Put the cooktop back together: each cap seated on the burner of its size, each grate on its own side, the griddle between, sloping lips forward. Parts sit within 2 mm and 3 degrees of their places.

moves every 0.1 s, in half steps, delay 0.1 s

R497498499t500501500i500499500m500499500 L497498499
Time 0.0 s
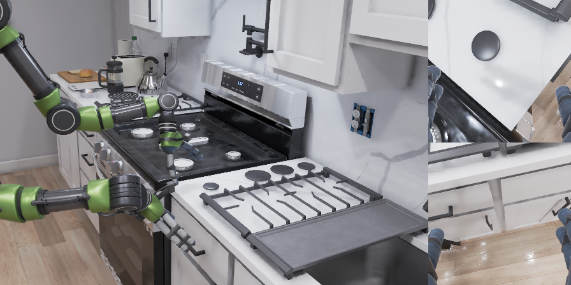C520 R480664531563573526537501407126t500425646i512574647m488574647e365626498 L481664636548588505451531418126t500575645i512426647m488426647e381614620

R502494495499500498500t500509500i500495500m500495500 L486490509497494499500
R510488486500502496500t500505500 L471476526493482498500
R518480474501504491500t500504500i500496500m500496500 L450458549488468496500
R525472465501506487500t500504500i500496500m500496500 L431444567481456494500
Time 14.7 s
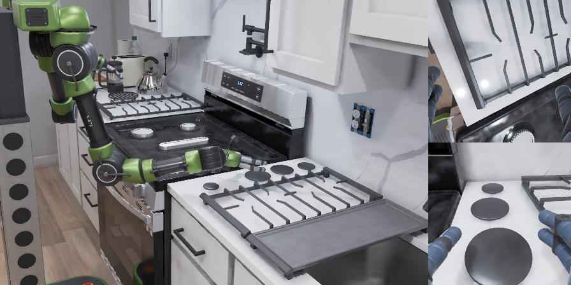C520 R543667664589527537541490409089t500446646i512552647m488552647e415662629 L368638850530589534593465509126t500575645i512426647m488426647e337655768

R515546494492504495500
R513546495493504494500
R509538496
R503532497
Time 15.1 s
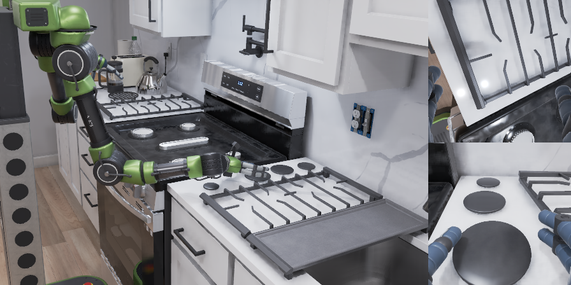C520 R545674664590526534539485409089t500446646i512552647m488552647e415662629 L368638850530589534593465509126t500575645i512426647m488426647e337655768

R501528497
R499528496
R499526496
hold
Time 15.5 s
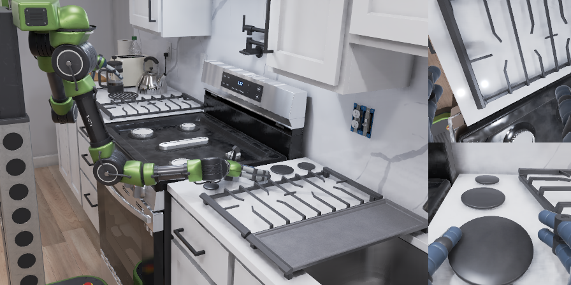C520 R546677664591524534538486409088t500447646i512552647m488552647e416662629 L368638850530589534593465509126t500575645i512426647m488426647e337655768

hold
hold
hold
hold
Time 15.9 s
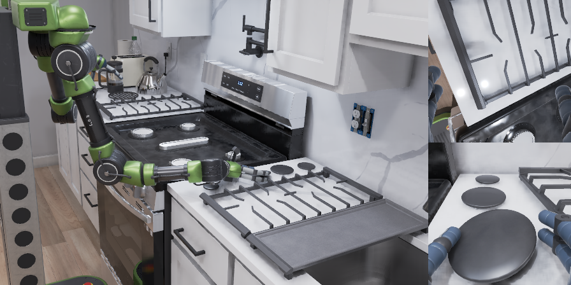C520 R546677664591524535539487409090t500445645i512552647m488552647e416662629 L368638850530589534593465509126t500575645i512426647m488426647e337655768

R499518496t500501500i500499500m500499500
Ri500482500m500483500
Ri500485501m500486502
Ri500486501m500488502
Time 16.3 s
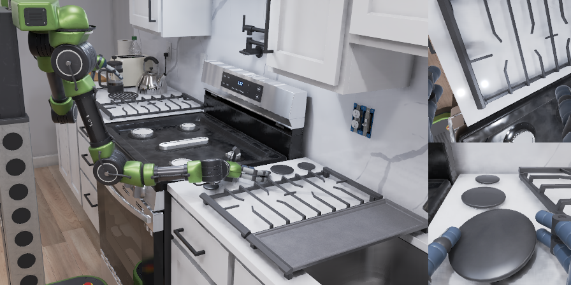C520 R546677664591524535538487409082t500446645i512544647m488545647e416662629 L368638850530589534593465509126t500575645i512426647m488426647e337655768

Ri500488501m500490502
Ri500488500m500489501
Ri500488500m500488500
Ri500488499m500487499
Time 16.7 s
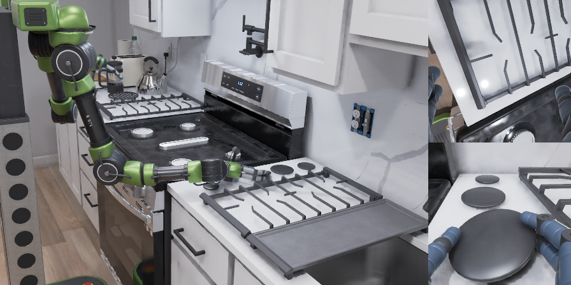C520 R546677664591524535538487409068t500446645i512530648m488532649e416662629 L368638850530589534593465509126t500575645i512426647m488426647e337655768

Ri500488499m500487499
Ri500488498m500486498
Ri500488498m500485497
Ri500488498m500484496
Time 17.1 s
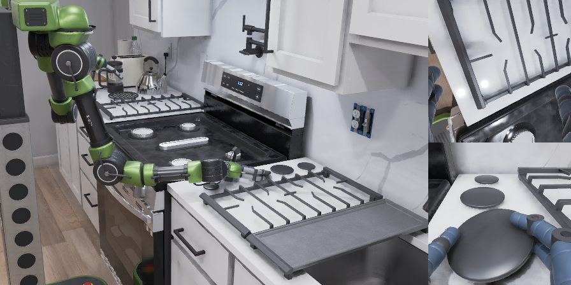C520 R546677663591524535538487408061t500444645i512519647m488526649e416662629 L368638850530589534593465509126t500575645i512426647m488426647e337655768

Ri500489499m500484496
R497518499492500501500
hold
Ri500506500
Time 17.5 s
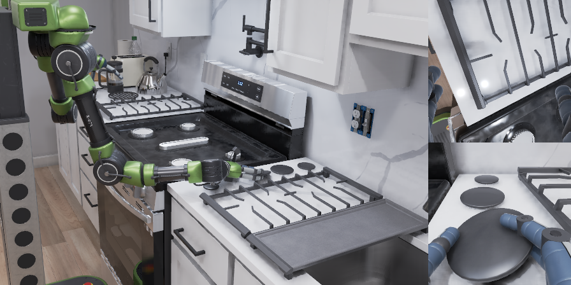C520 R546677663591524535538487408052t500444645i512509646m488517647e416662629 L368638850530589534593465509126t500575645i512426647m488426647e337655768

Ri500509500
Ri500508500
Ri500510501
Ri500513503
Ri500514504
